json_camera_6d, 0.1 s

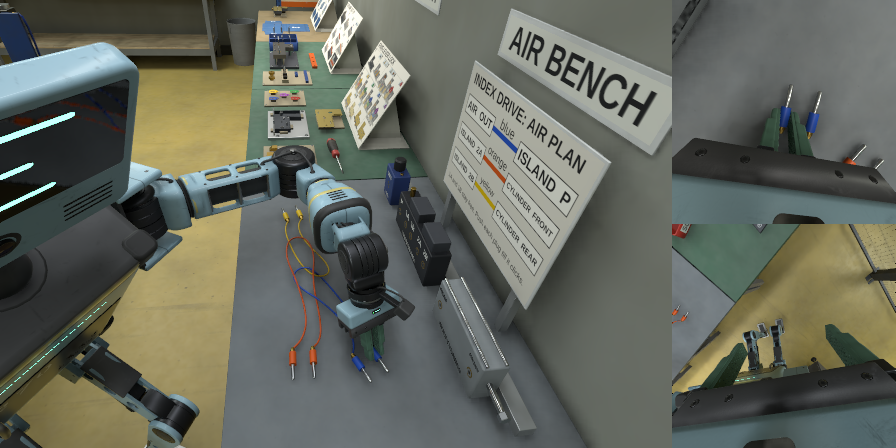R -269 232 165, -4 77 64, -39 57 -72, 110. L 74 245 740, 14 91 39, -85 31 -43, 13. Base. Camera 672, 4 -77 -64
{"right": {"position": [-0.269, 0.232, 0.165], "rotation": [0.918, 0.281, -0.279, -0.394, 0.574, -0.718], "gripper": 0.110}, "left": {"position": [0.074, 0.245, 0.740], "rotation": [0.513, 0.274, -0.814, -0.848, 0.311, -0.429], "gripper": 0.013}, "base": [0.000, 0.000, 0.000]}

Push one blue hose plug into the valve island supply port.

{"right": {"position": [-0.269, 0.232, 0.165], "rotation": [0.918, 0.281, -0.279, -0.394, 0.574, -0.718], "gripper": 0.110}, "left": {"position": [0.074, 0.242, 0.737], "rotation": [0.527, 0.269, -0.806, -0.838, 0.321, -0.441], "gripper": 0.000}, "base": [0.000, 0.000, 0.000]}
